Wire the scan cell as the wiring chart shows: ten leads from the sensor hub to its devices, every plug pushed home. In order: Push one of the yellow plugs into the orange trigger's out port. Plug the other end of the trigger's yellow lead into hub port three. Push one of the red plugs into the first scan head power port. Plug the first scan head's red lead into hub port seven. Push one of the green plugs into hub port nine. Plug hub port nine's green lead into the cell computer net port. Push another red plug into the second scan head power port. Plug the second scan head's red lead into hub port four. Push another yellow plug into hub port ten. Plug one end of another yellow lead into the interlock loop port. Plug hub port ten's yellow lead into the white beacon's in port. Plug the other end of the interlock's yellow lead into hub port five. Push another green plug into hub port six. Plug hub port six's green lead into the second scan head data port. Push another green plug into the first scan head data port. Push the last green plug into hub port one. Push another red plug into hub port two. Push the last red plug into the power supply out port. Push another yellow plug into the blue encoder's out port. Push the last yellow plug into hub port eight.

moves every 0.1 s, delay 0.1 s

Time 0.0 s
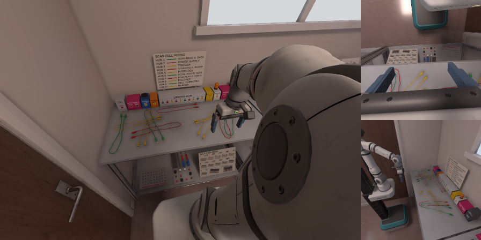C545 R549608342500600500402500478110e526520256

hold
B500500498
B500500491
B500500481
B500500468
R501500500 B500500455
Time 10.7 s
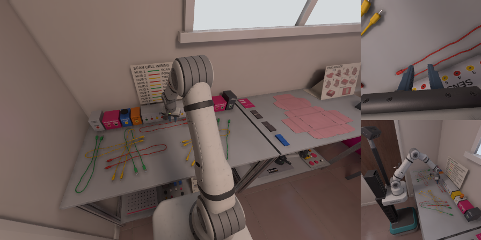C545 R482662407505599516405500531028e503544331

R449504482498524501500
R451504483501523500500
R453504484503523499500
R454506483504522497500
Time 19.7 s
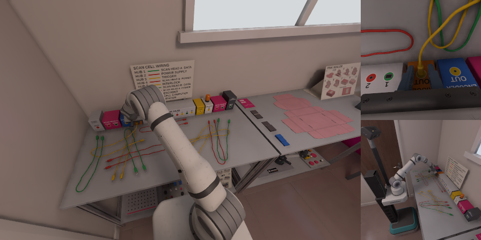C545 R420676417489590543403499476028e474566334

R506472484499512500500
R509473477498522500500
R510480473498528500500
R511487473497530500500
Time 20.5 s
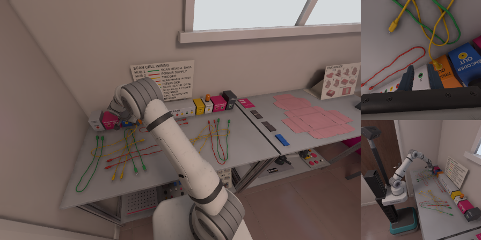C545 R428662398516592536410499543028e473555323

R511506474498532502500
R511509474498531502500
R510513476498530501500
R509516479498527501500
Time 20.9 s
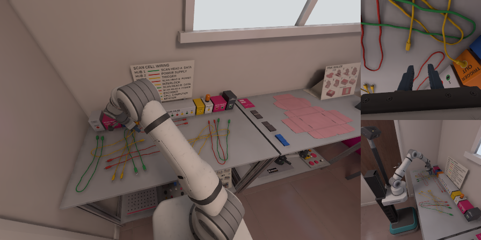C545 R432665387528593522440499580028e471556322

R506516486499518501500
R504514492499509501500
R501508497
R500503499
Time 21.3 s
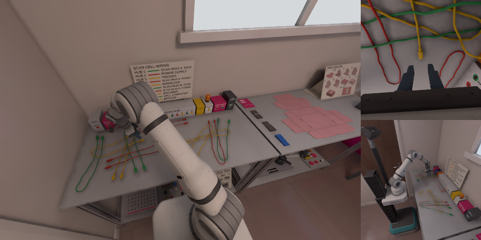C545 R435672381531594514460500592028e470559324

hold
hold
R501503502
R502508503500499500500
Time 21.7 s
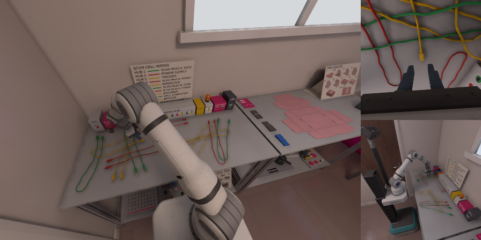C545 R434672381531594514459500591028e470559324

R502514503
R501519502500499500500
R501520501
R500519501
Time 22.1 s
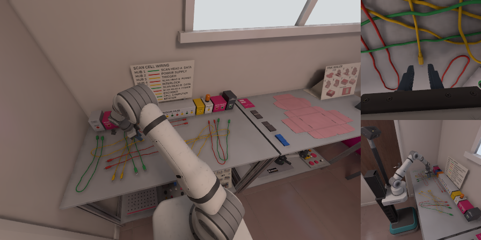C545 R435679382530594514458500591028e468563326

R500514500
R500509500
hold
R500500500
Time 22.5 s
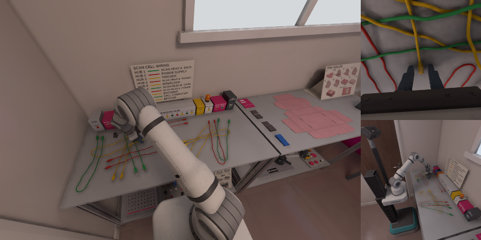C545 R435684382531594514458500591028e467566327

R500500500500500500472
hold
hold
hold
hold
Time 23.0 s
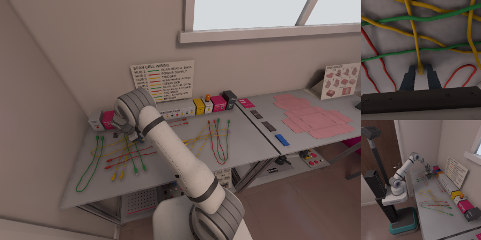C545 R435684383531594514458500591014e467566327

hold
hold
hold
R501489500
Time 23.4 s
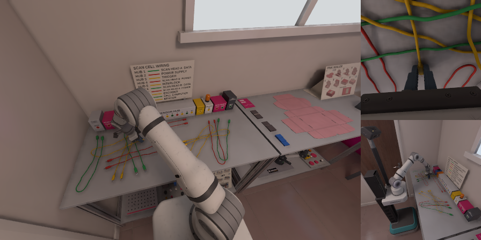C545 R435684383531594514458500591011e467566327

R502477502500498500500
R507466508500489499500
R513463515501480498500
R516470519501474498500
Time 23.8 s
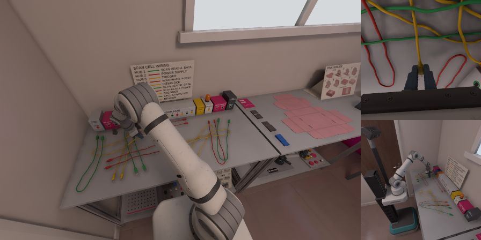C545 R438672386529594520444500583011e473557324

R517479521501471499500
R517487522502470499500
R517491522502470498500
R516495522502470499500
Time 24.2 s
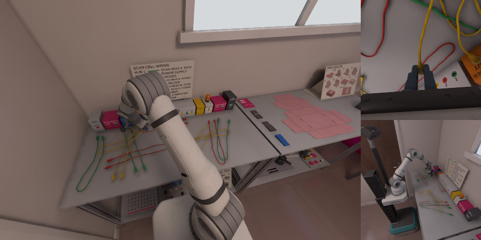C545 R445665395519593532414500551011e481550324

R516498523502470499500
R517501524502471499500
R516504524502471500500
R515507524502473500500
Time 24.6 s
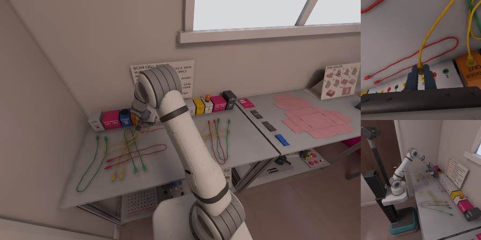C545 R452666406503592540400500509011e489547327

R514510524502476500500
R512515523502481500500
R510518523501486500500
R507518518500492500500
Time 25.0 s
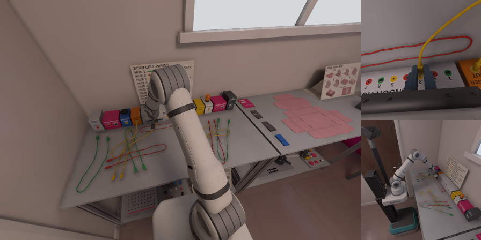C545 R458672416491591541402500479011e494551335

R503516513
R500509506
hold
hold
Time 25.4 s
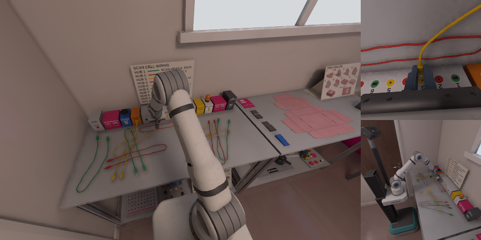C545 R458676419490591541403500477011e494555338

hold
R499500504
R499499507501499500500
R499499508
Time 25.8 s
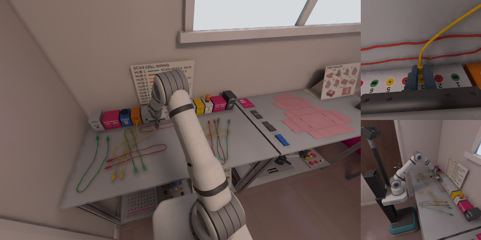C545 R458676421490590542403500477011e494556339

R498499507
R498500507
R498500508
R498500509
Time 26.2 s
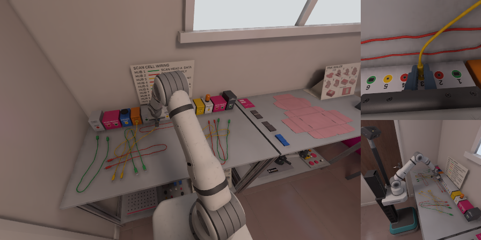C545 R457676424490590542403500476011e493557340

R497499511
R497499512
R497499512
hold
